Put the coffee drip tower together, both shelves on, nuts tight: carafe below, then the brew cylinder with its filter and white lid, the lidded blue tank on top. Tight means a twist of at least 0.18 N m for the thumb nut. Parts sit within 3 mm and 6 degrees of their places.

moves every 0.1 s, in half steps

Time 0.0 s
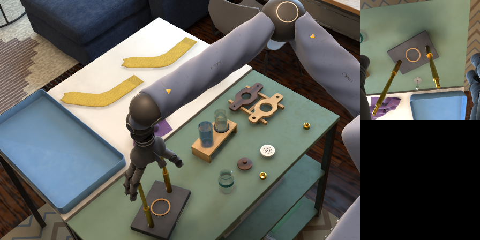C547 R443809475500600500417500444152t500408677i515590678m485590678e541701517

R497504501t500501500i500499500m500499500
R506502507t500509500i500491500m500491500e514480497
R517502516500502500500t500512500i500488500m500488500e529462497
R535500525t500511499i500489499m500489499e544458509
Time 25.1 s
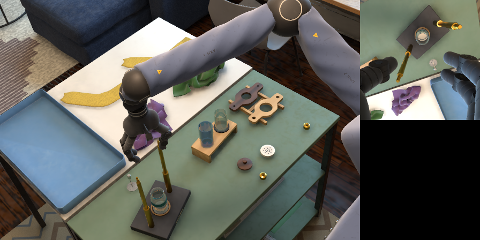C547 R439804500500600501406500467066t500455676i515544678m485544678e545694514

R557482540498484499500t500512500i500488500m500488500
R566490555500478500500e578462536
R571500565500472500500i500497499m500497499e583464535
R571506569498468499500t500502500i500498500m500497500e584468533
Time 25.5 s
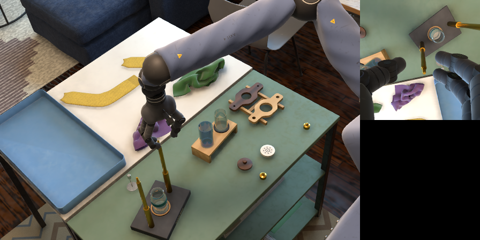C547 R454801511500600500412500452043t500467676i515532678m485533678e560689522

R569510571498466499500t500504500i500496500m500495500e578472531
R565512569501464498500e575474528
R562514566501464498500t500500501i500500501m500499500e572478525
R565516565501466498500t500505499i500497499m500496499e572478520
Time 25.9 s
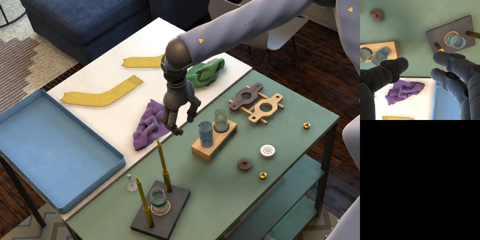C547 R469802525500600500428500431037t500470676i515530678m485528678e574685529

R566518565501466498500t500501500i500498500m500499500e574478519
R566516567500466500500t500505498i500496499m500496499e572480518
R566516567498466499500t500499500i500499500m500501500e573480516
R564514566501466498500e571486516
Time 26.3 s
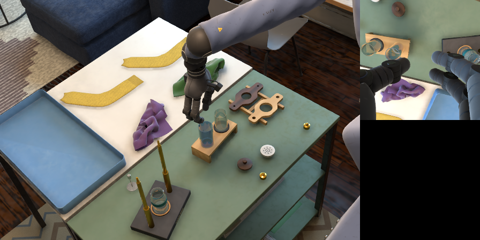C547 R484805540500600499448499414031t500473675i515527677m485526677e587683534

R563516564501466498500t500498501i500501501e575506532
R563516564501466498500e578512536
R565518569501466498500e583520540
R566518567501464498500e581520535
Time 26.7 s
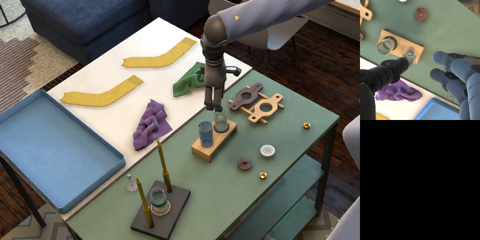C547 R499808554500600500472500404034t500471676i515528678m485528678e601688542

R564518566501464498500e582526537
R562516566501466498500e578518527
R561514568501466498500e577518524
R559512567501466498500e577520522
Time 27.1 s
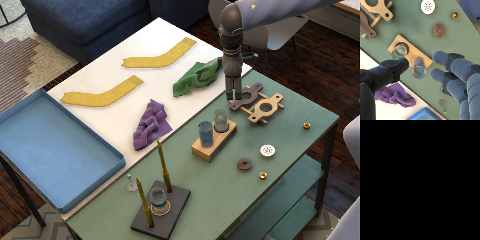C547 R513811568500600500499500400034t500471676i515528678m485528678e615694550

R561516569501466498500
R562518570501466498500
R563518568500466500500
R563520568500464500500e574520514
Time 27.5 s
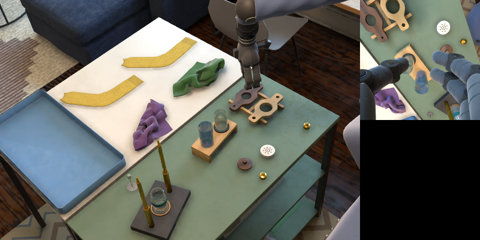C547 R528814583500600499525499403034t500471676i515528678m485528678e626698553

R563524568503464499500e571526516
R562534566503466499500e565518509
R560542561501468498500e565526511
R554554554501470498500e564544519
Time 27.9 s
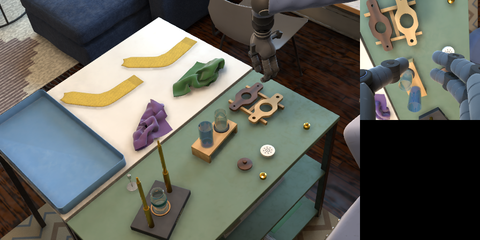C547 R542820597500600500549500413034t500471676i515528678m485528678e636705557

R547568549500472500500
R536582540502478501500e550554520
R523590529503482499500e542564523
R513596520503486499500e532564523
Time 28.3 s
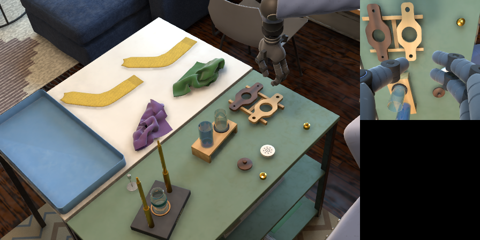C547 R551837605500600500564500423034t500471676i515528678m485528678e642718563

R509598514500490500500e533572524
R506590511500492500500e531564519
R507576509502494501500
R504556506502496501500
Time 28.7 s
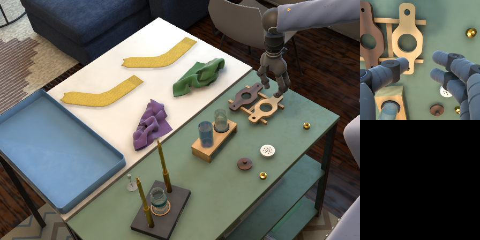C547 R553855608500600500569500427034t500471676i515528678m485528678e643732567

R503540503
R499522504
R497510501
hold
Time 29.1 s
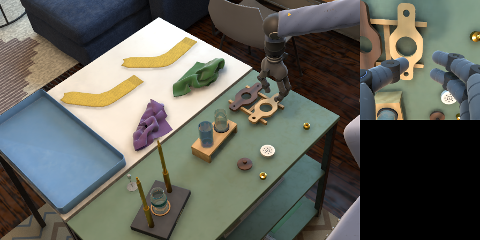C547 R554860608500600500569500428034t500471676i515528678m485528678e643735568

R497502501500498500500
hold
hold
hold
hold
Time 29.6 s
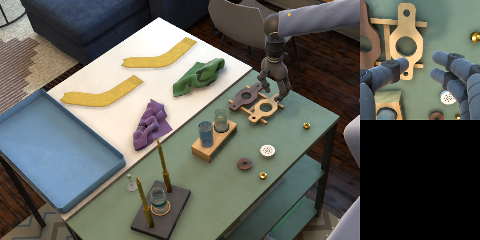C547 R554860608500600500570500429034t500471676i515528678m485528678e643735568

R496514500
R496526500e525522503
R497538503500502500500e527540507
R499548504
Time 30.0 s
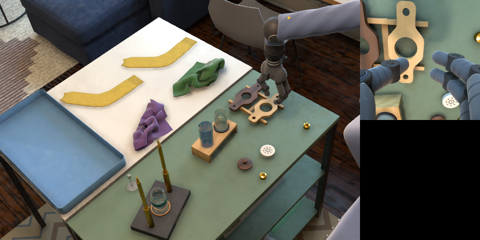C547 R553866608500600500569500428034t500471676i515528678m485528678e643740569

R499556502
R498560499
R497564501
R497564501
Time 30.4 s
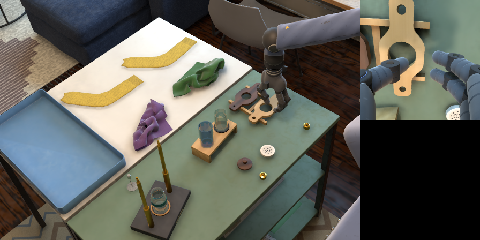C547 R554879608500600500569500428034t500471676i515528678m485528678e642748571

R497556501
R498548499
R498536499
R498526499
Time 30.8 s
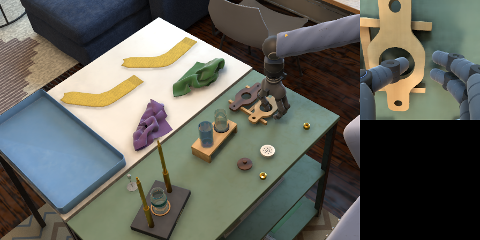C547 R554888608500600500569500428034t500471676i515528678m485528678e640753572

R497514501
hold
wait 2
Rt500505500i500494499m500496500
hold
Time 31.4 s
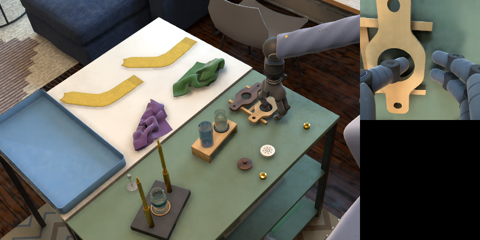C547 R554888608500600500569500428033t500472676i515527678m485527678e640754572

Rt500505500i500495500
Rt500505500i500496500m500496500
Rt500504500i500496500m500496500
Rt500505500i500495500
